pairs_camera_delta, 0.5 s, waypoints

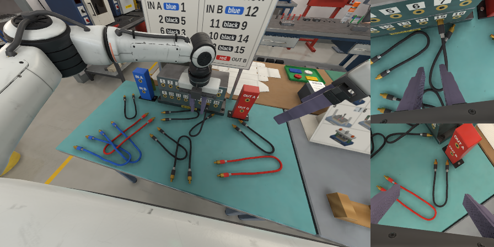R 315 -41 353, -18 35 92, 85 -42 32, 128. L 53 -61 536, 5 46 88, 95 24 -18, 30. Base. Head 10 52. Camera 1359, 0 -62 -79

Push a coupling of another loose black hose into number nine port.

R: position x=+0 y=+0 z=+0 | L: position x=-35 y=-4 z=+15 rotation rx=+1.8 ry=-19.0 rz=-24.4 grip=+3 | head pan=+0.0 tilt=-0.1
